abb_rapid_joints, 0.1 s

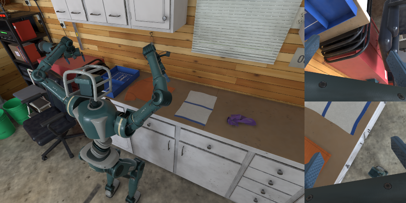R joints 170 43 -123 89 -67 115 -101, 365 -334 437, 31 -35 -88, -76 -65 -1, 110. L joints 15 133 21 91 117 -105 53, 325 450 419, 31 30 -90, -70 71 -1, 110. Torso joints 359. Base. Camera -501 -713 984, 68 38 -63, 46 -89 -5
T_ROB_R: MoveAbsJ [169.6,43.0,-123.4,89.4,-67.2,115.1,-101.2], vmax, fine, tool0;
T_ROB_R: g_MoveTo 110.0;
T_ROB_L: MoveAbsJ [14.7,132.9,21.5,90.9,116.6,-104.8,53.4], vmax, fine, tool0;
T_ROB_L: g_MoveTo 110.0;
Set_torso [358.9];
Set_base [0.0,0.0,0.0];

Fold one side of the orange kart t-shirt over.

T_ROB_L: MoveAbsJ [15.1,132.3,21.2,91.0,116.5,-105.0,52.8], vmax, fine, tool0;
Set_base [0.0,0.2,0.0];
